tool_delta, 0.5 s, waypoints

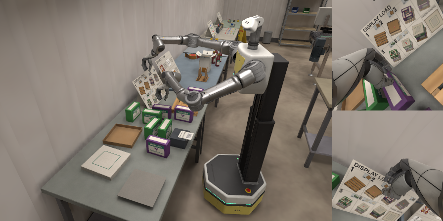R -158 658 1771, 0 100 0, -89 0 46, 21, tips 15 32 134, 25 69 136, 6 70 135, -11 70 131. L -26 823 1564, 0 100 0, 89 0 -46, 22, tips 15 -32 135, 25 -69 136, 7 -70 135, -11 -70 131. Base. Camera 986, 0 51 86, 100 0 0

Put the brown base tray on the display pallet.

R499500500500500500501t500500500i500500499m500500500r500500500 L501500500500500500501t500500500i500500500m500499500r500500500 B525528517
